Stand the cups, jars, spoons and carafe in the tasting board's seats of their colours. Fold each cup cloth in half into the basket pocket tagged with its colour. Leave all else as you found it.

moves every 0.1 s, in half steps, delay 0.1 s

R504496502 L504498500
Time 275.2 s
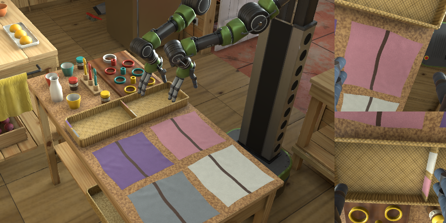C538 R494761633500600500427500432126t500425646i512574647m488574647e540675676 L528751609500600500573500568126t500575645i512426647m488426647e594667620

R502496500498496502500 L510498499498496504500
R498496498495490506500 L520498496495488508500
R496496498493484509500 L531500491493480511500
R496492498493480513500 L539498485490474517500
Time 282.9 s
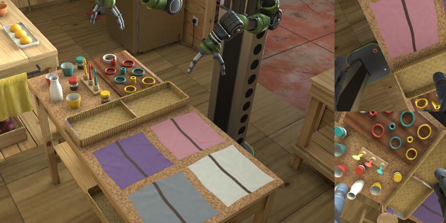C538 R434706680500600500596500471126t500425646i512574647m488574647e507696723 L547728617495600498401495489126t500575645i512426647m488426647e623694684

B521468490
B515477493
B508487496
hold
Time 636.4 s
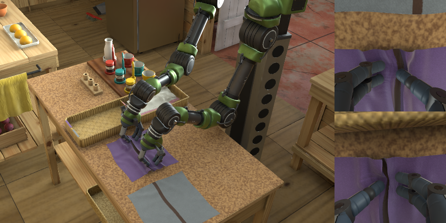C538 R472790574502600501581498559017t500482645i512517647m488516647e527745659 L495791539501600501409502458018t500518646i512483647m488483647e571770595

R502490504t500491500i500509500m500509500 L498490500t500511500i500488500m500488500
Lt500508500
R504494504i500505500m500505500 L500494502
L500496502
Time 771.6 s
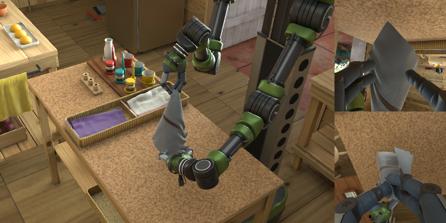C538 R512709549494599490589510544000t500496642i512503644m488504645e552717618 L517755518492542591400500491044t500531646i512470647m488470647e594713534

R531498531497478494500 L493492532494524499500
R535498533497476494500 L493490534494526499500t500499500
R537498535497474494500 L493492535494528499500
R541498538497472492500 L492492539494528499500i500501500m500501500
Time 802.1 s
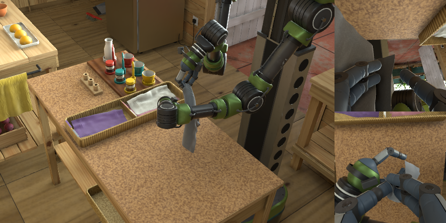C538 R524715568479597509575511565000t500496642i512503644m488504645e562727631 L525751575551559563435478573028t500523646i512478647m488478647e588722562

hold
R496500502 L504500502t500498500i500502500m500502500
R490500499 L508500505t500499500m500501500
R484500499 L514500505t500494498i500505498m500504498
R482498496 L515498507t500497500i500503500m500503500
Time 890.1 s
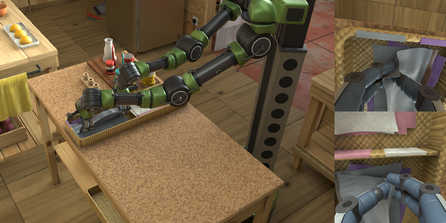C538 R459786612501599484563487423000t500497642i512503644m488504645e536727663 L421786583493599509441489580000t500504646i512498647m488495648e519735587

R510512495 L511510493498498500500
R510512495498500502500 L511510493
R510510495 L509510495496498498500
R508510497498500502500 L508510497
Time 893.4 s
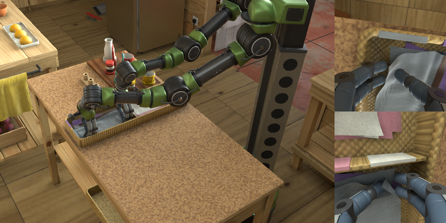C538 R463790608516593466560463429012t500485646i512514647m488514647e534729667 L425786579500600498440502580012t500515645i512487647m488486646e520736588

R512498497491500491500 L513474491
R512498497491500493500 L513472493502500502500
R512498495491500493500 L511468493504500502500
R512500495 L510468495504500502500
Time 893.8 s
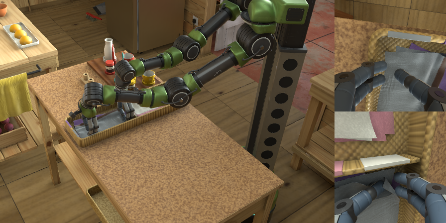C538 R464789607521589460558456431012t500485646i512514647m488514647e533730669 L427782577500600496440503580012t500515645i512487647m488486646e521737587

R510498495494500495500 L510468495504500502500
R509494495 L509468495504500502500
R508488497 L509468495504500502500i500499500
R506478497 L508468497504500502500
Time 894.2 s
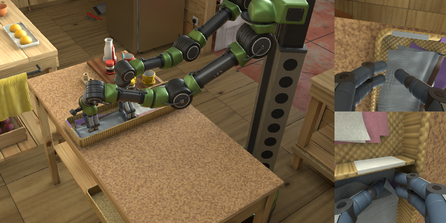C538 R466789606523587458557452433011t500485646i512514647m488514647e533730669 L428778576499600499440500580012t500515645i512487647m488486646e521738586

R506472497 L510468497504500502500t500501500m500499500
R504466498500500502500 L512468497504500502500i500499500
R502460500502500504500t500499500i500501500 L510468497504500502500t500501500i500498500
R500456502505500507500 L510468499504500502500t500501500
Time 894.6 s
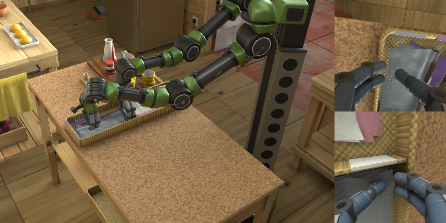C538 R466786605523587457557452433012t500485646i512514647m488514647e533730669 L429773575497600501440498580013t500516645i512486647m488485646e522738585

R498452504507500507500t500498500i500502500m500501500 L508468499504500502500t500501500m500498500
R496448504509500509500t500499500 L508468499504500502500t500501500i500499500
R496444504511500511500t500498500i500502500m500502500 L508470499504500502500t500502500i500499500
R496444504513502513500m500502500 L508474499504500502500i500499500
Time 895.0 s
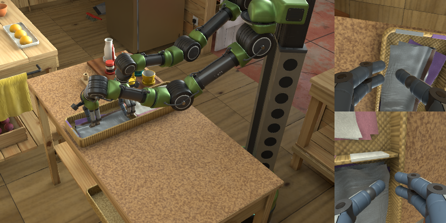C538 R465779605520590460558456431014t500484646i512515647m488515647e534729667 L430768574496600503440495580016t500517645i512484647m488484646e522738584

R494442503513502513500t500498500i500502500m500502500 L508476499504500502500i500498500m500499500
R493446505513502513500m500502500 L508476499504500500500i500499500
R493450505511500513500m500502500 L508478501504500500500t500501500i500499500m500499500
R495458506511500511500i500501500 L506480501
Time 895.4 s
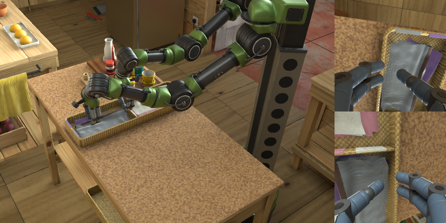C538 R464770606513593466560466428018t500482646i512517647m488517647e534727665 L431764574495600505440493580018t500518645i512483647m488483646e522738583

R496466504509500509500 L506482501
R498476502
R500486502
hold
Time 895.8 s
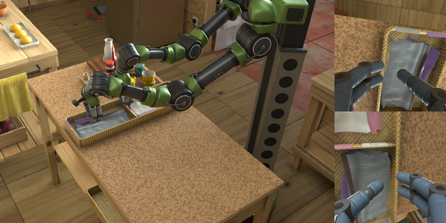C538 R463765606508595472562473426019t500481646i512518647m488518647e534725663 L431762574495600507440492580020t500519646i512482647m488482646e522737582

L502496502
hold
hold
L497508512504502504500t500498499i500502499m500501500
L490518523507502507500t500494498i500505498m500504499
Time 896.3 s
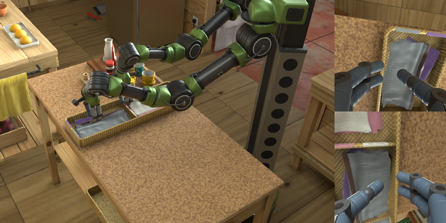C538 R462764606508596472562473426020t500481646i512518647m488518647e534725663 L431761574495600507440492580020t500519646i512482647m488482646e522737582

L483530533511502509500t500499500i500501500m500501500
L477534538513502509500t500494498i500504499m500504499
L472540542515502509500t500500501i500501501m500502501
L470542545515504511500t500497501i500503501m500503501
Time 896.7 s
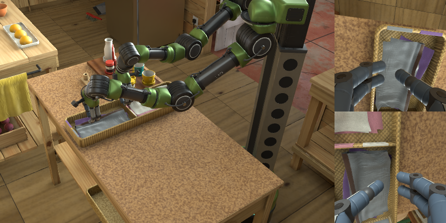C538 R462764606508596472562473426020t500481646i512518647m488518647e534725663 L429765578491599512441485580014t500516644i512485646m488485646e523738583

L470544545515504511500i500503501m500503501
L472544544515502513500t500497501i500504500m500505500
L476542540513502511500t500495500i500505500m500506500
L479542534511502511500t500495500i500505500m500506500
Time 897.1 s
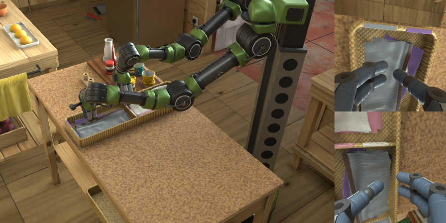C538 R462764606508596472562473426020t500481646i512518647m488518647e534725663 L423773585486597520444476579007t500513646i512489647m488488647e523739585

L481540528509502509500t500495500i500505500m500505500
L486538523509500507500t500498499i500502499m500502499
L488536517507500507500t500492496i500506497m500507497
L493536513507500507500t500486493i500511495m500512495
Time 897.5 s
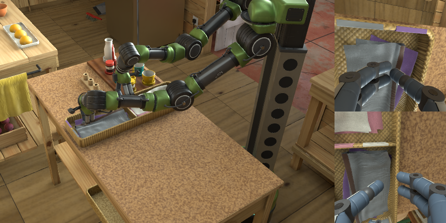C538 R462764606508596472562473426020t500481646i512518647m488518647e534725663 L420779590482595526446468578000t500507645i512494647m488494647e523739586

L493536513t500481490i500515493m500516493
L493534513506498505500m500514493
L493526513
L493520513
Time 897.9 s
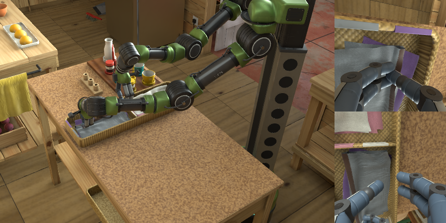C538 R462764606508596472562473426020t500481646i512518647m488518647e534725663 L418786592479593530447464577000t500502643i512498645m488498645e523739586

L493514513502500502500
L491508515
L491504515
L489502515
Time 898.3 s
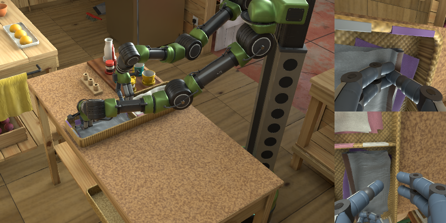C538 R462764606508596472562473426020t500481646i512518647m488518647e534725663 L416789594478593531447462576000t500502643i512498645m488498645e522738587

L489500515
L488498517
L488498517
L489496515
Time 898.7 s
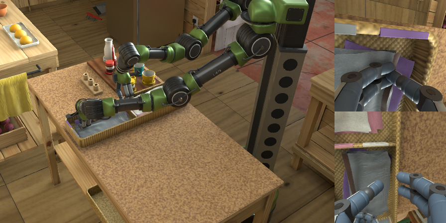C538 R462764606508596472562473426020t500481646i512518647m488518647e534725663 L414789596478593531447462576000t500502643i512498645m488498645e520736587

L491496511
L495498510
L497492508
L499484506
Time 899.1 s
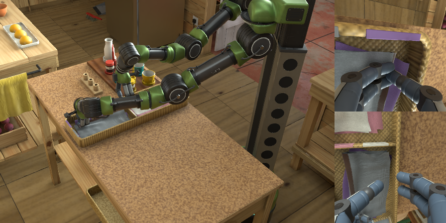C538 R462764606508596472562473426020t500481646i512518647m488518647e534725663 L412790598478593531447462576000t500502643i512498645m488498645e517732588

L502474504
L504468504t500488493i500510495m500511494
L506464501498500500500t500487493
L508462497498500498500t500487492i500511495m500512494
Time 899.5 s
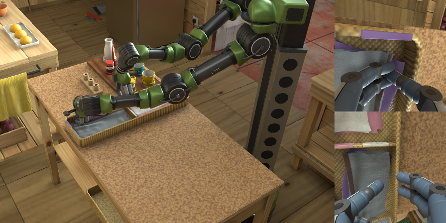C538 R462764606508596472562473426020t500481646i512518647m488518647e534725663 L411787598478593531447462576000t500502643i512498645m488498645e517733588

L513458491496500498500t500492495i500507497m500507496
L519456486494500495500t500501500i500499500m500498499
L526454480492500495500t500510502i500491501m500490501
L530452477493500493500t500509503i500492502m500492502
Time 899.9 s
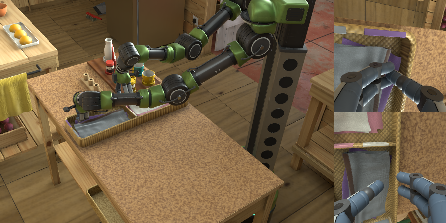C538 R462764606508596472562473426020t500481646i512518647m488518647e534725663 L413781597479593529447464577000t500503643i512497645m488497645e518734588

L532452475491500493500t500511502i500490501m500490501
L532452477491500493500t500506501i500494501m500494501
L532456479491500493500t500506500i500494500m500494500
L530460479493500493500
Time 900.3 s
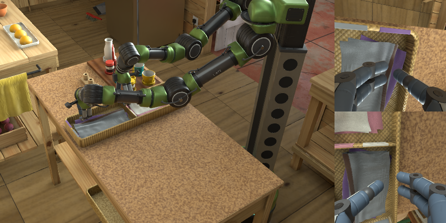C538 R462764606508596472562473426020t500481646i512518647m488518647e534725663 L417774593482595525446469578010t500514645i512487646m488487646e520737587

L526464480493500493500t500504500i500496500m500496500
L522468484
L515478491
hold
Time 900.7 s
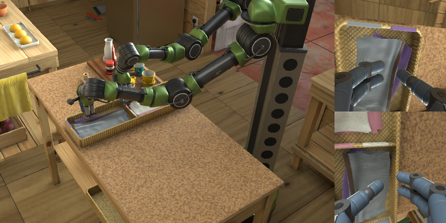C538 R462764606508596472562473426020t500481646i512518647m488518647e534725663 L421768589485597521445474579019t500519645i512483646m488483647e521737586

L506494501498500500500
hold
hold
hold
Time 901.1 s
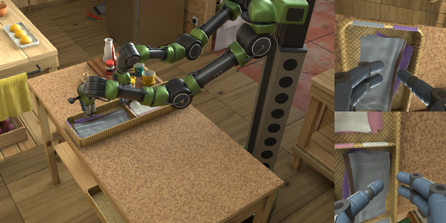C538 R462764606508596472562473426020t500481646i512518647m488518647e534725663 L422767588486597520444475579020t500519645i512482646m488482647e521738586

R506492501500498502500t500497500i500502500m500502500 L509490495t500502500i500498500m500498500
R508486501502496502500t500496500i500503500m500503500 L517482487498498500500t500504500i500495500m500496500
R508480499502494502500t500495500i500505500m500504500 L524474478t500504500m500495500
R510476499504492502500i500503500 L529468472498496498500t500504500i500496500
R508472497504492504500t500495500i500506500m500506500 L533464467498496498500t500505500i500495500m500495500
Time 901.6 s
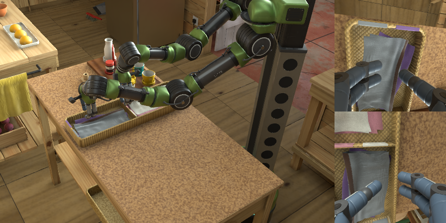C538 R463763606508596473563474427026t500478646i512521647m488521647e535725663 L424765586486597519444476579026t500522645i512479647m488479647e522738586

R510470497504490504500t500497500i500503500m500504500 L535462465498496498500
R510468497504490504500t500494500i500507500m500507500 L540462461498494498500t500506500i500494500m500494500
R512470495504488504500t500497500i500503500m500503500 L540464459498494498500t500504500i500496500m500496500
R512472495504488502500t500493500i500507500m500507500 L540468459498494498500t500507500i500493500m500493500
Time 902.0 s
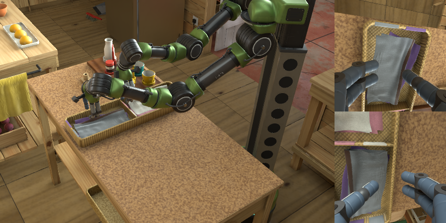C538 R464758605507597475567477430036t500473646i512526647m488526647e535724661 L429759581486597518442477578037t500528645i512474647m488474647e524740583

R515476493504488502500t500497500i500503500m500503500 L538474457498494498500t500503500i500496500m500496500
R515478491504488504500t500492500i500508500m500508500 L538482455496494498500t500507500i500493500m500493500
R519480490504486504500t500497500i500503500m500503500 L538488453496492496500t500504500i500496500m500496500
R523482486504484504500t500491500i500509500m500509500 L539492449496492496500t500508500i500492500m500492500
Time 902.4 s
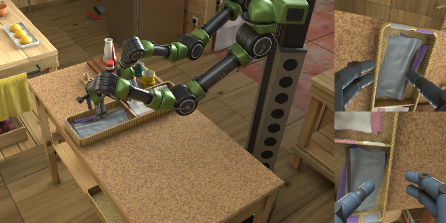C538 R466755604507597478572479434047t500467646i512531647m488532647e536723660 L435755573486598517439479576048t500533646i512468647m488468647e526741580

R528482482504484502500t500497500i500503500m500503500 L539492447496490496500t500503500i500496500m500496500
R532482477504482502500t500490500i500510500m500510500 L539492443496490496500t500509500i500491500m500491500
R535482473504482504500t500497500i500504500m500504500 L539490441496490496500t500504500i500496500m500496500
R541482472502480504500t500490500i500511500m500511500 L542492437496488496500t500510500i500490500m500490500
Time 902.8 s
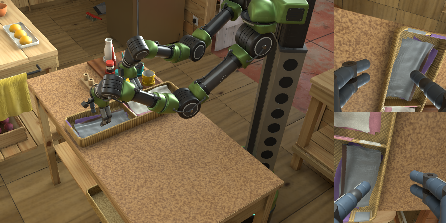C538 R469752601507598480578482440061t500460646i512538647m488538647e538723658 L440754565488598514435481573062t500540646i512461647m488461647e529742576

R545484470502480504500t500496500i500504500m500504500 L542492435495488493500t500503500i500496500m500496500
R547484468502480502500t500489499i500511499m500511499 L544494436495486493500t500510500i500490500m500489500
R547486466504480502500t500495499i500505499m500504499 L546492436495486493500t500504500i500496500m500496500
R547488466502478504500t500490500i500510500m500510500 L546494436494486495500t500511500i500490500m500490500
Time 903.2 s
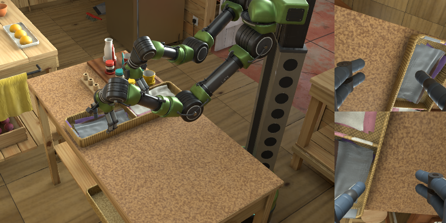C538 R476750596507598483585485449078t500452646i512547647m488547647e541724655 L446753554490599511429485569078t500548646i512453647m488453647e531743572

R549488466502478504500t500497500i500504500m500504500 L546494434494486495500t500504500i500496500m500496500
R549490466502478504500t500491500i500509500m500509500 L546494436494486495500t500509500i500491500m500491500
R547488468502478504500t500496500i500504500m500504500 L544494438495486493500t500504500i500495500m500495500
R547490470502478504500t500492500i500508500m500508500 L543496442494486495500t500508500i500492500m500492500
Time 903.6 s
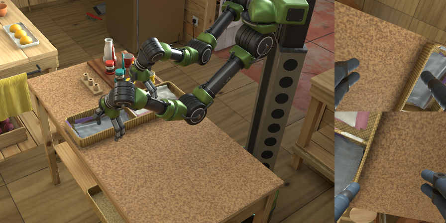C538 R483748590507599485590487459094t500444646i512555647m488555647e545725652 L453753543491599507424489564095t500557646i512445647m488445647e534743568

R545492472502478504500t500496500i500504500m500504500 L543498444494486495500
R547496474502478504500t500494500i500506500m500506500 L545500444496484496500t500506499i500494499m500495499
R546498478502478504500t500496500i500504500m500505500 L547500444496484496500t500505499i500495499m500495499
R548500480502478504500t500496500i500504500m500505500 L549498442496484496500t500504500
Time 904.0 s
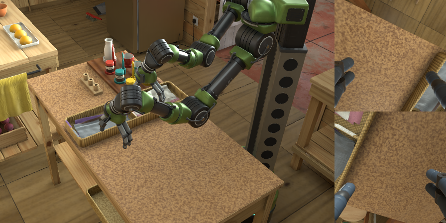C538 R490747584507599487595490470109t500436646i512562647m488562647e549726650 L460753533494600504419492558110t500564646i512437647m488437647e537744564

R548498480501478506500t500496500i500504500m500504500 L549498442497484494500t500504500i500496500m500496500
R552498481501476506500 L549496442497482494500
R554498481501476506500t500497500i500503500m500503500 L551498442497482494500t500503500i500497500m500497500
R556498481501476506500 L553500443497482494500
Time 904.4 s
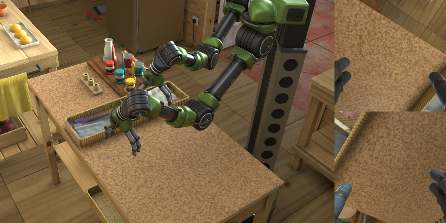C538 R497747581505599489598493482120t500431646i512568647m488568647e554729648 L467753523496600502414496550120t500569645i512432646m488432646e540744561

R556496481501474506500t500497500i500503500m500503500 L553500443497482494500t500502500i500497500m500497500
R556498485501474506500t500498500 L551500444497482494500
R553500487502476504500t500498500i500502500m500502500 L549498448497482494500t500502500i500498500m500498500
R551498489502478504500 L548500452499482494500
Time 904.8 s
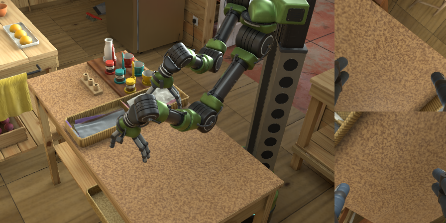C538 R505747577503599491600496496126t500428646i512571647m488572647e559733648 L475753514499600500409499541126t500572645i512429646m488429646e544744557

R549498490502478504500t500498500i500502500m500501500 L546500454498482496500t500502500i500499500m500498500
R547500490502480504500t500499500i500501500m500501500 L544500458498484496500
R545498492502482504500t500499500i500501500m500501500 L542500462496486496500t500501500i500498500
R539498491502484502500 L535498467496488496500
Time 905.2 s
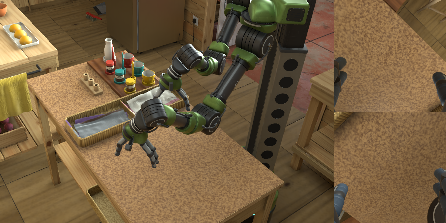C538 R513747575502600492600499508126t500426645i512573647m488573646e563736647 L482754506502600500405502532126t500574645i512427646m488426646e547744554

R533498495502486502500 L528498474498490496500
R522500498 L520498484
hold
hold
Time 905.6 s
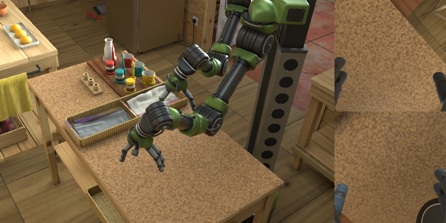C538 R518747574501600493599500516126t500425645i512574647m488574646e566737647 L487754501505600499404505527126t500575645i512425646m488426646e549744552

hold
hold
L502496502
hold
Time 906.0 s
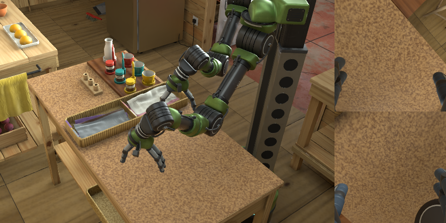C538 R519747574501600493599500517126t500425645i512574647m488574646e567737647 L487754500505600499404505526126t500575645i512425646m488426646e549744552

hold
hold
hold
hold
